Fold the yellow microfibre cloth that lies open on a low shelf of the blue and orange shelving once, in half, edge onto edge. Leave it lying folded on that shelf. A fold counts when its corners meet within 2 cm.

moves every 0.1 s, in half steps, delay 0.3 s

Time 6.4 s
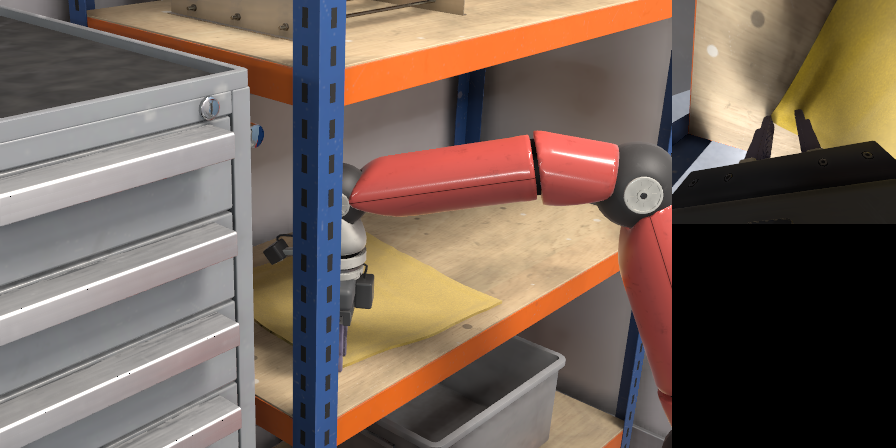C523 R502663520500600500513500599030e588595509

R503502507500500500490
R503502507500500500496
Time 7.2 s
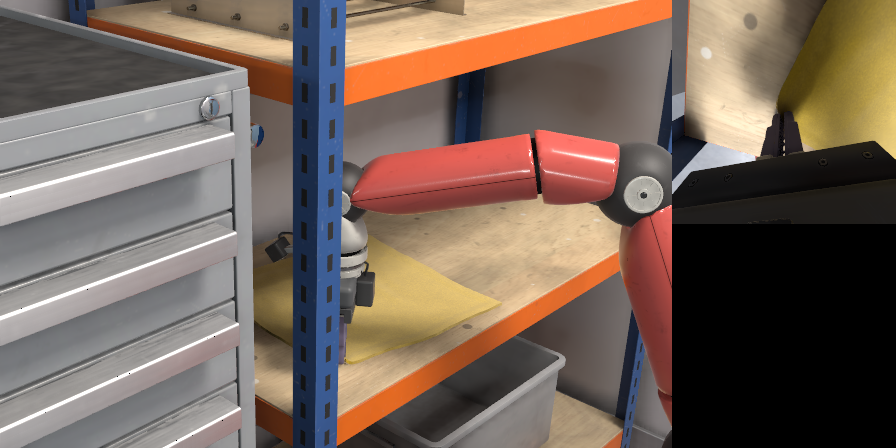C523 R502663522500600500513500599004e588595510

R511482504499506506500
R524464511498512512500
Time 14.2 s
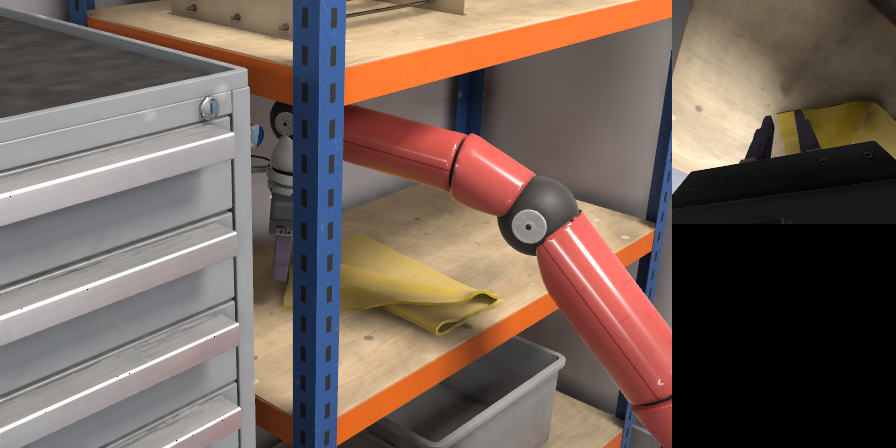C523 R480651562489599499495500600030e564613527

hold
hold
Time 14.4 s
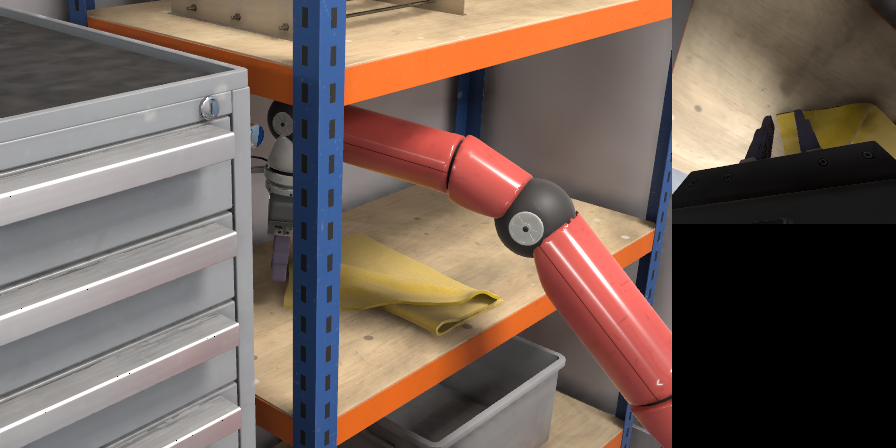C523 R480651562489599499494500600030e564613527

R504496499
hold
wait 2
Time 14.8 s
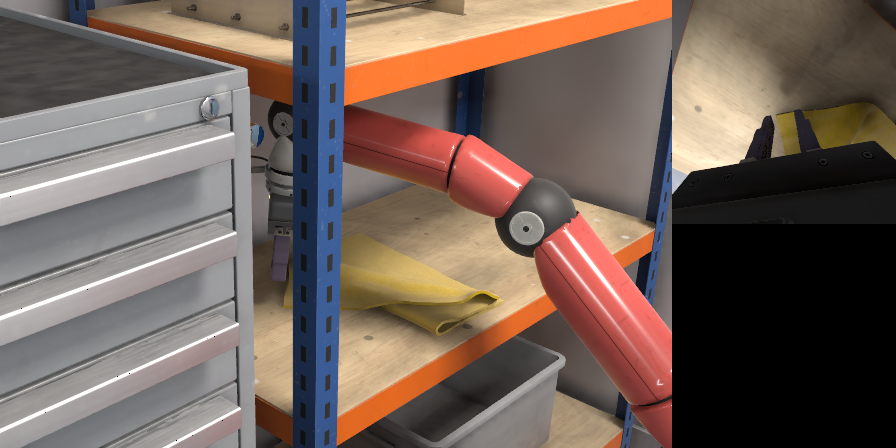C523 R480651562489599499495500600030e564613527

R512512502500492500500
R520526504500486498500
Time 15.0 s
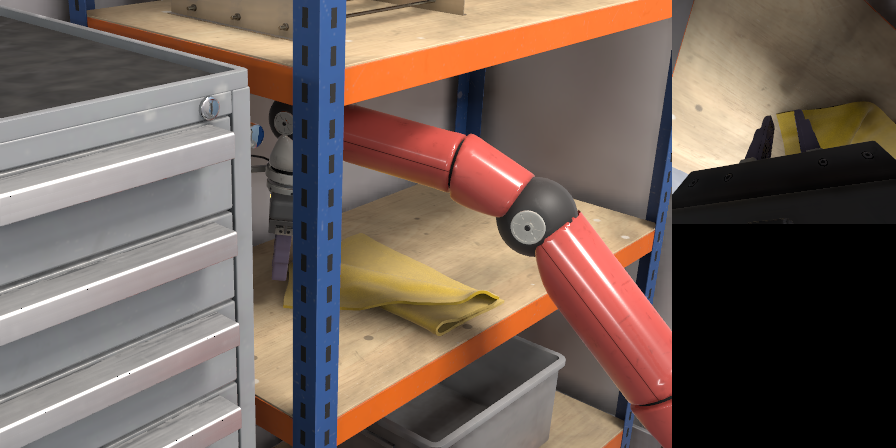C523 R480651562489599499495500600030e564613527

R524536504500484500500
R522542502500484500500
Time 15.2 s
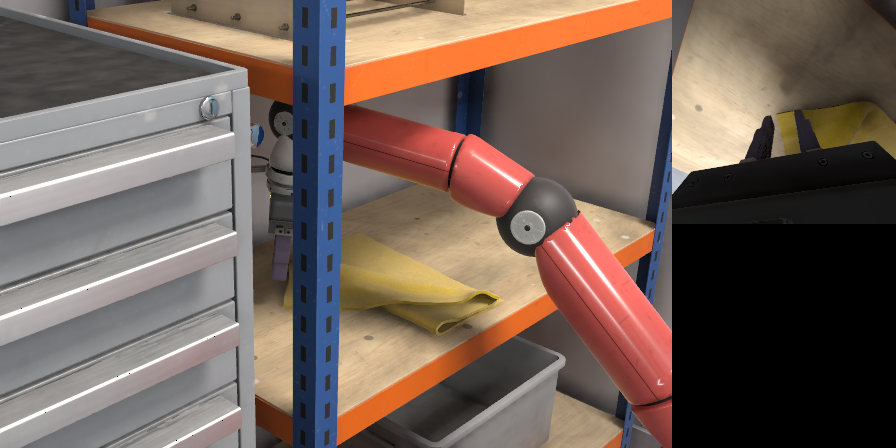C523 R480651562489599499494500600030e564613527

R516536501
R506528501
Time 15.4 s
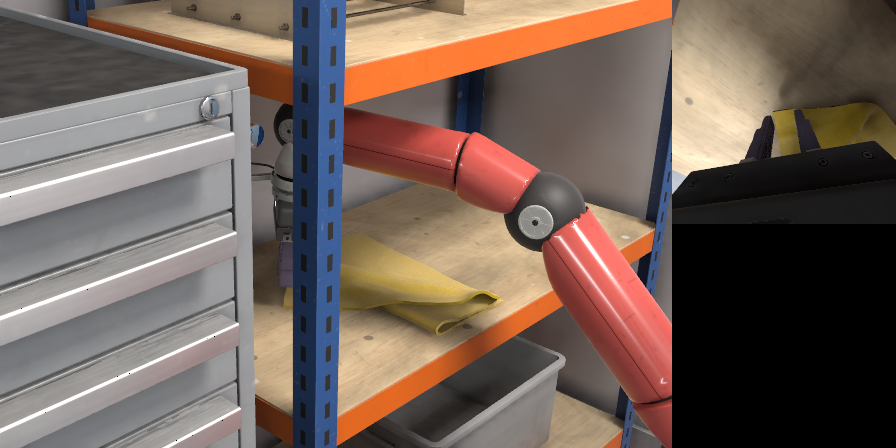C523 R483655562490599499488500599030e566611527

hold
R502502500
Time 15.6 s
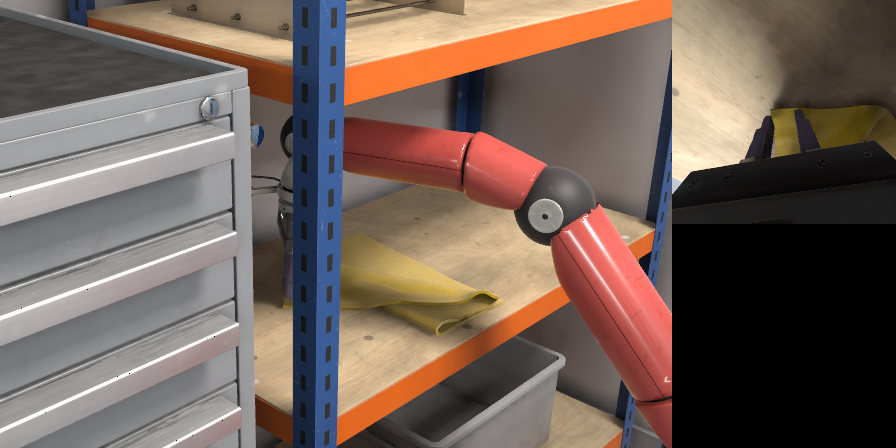C523 R485660563490599498483500598030e569609526

hold
hold
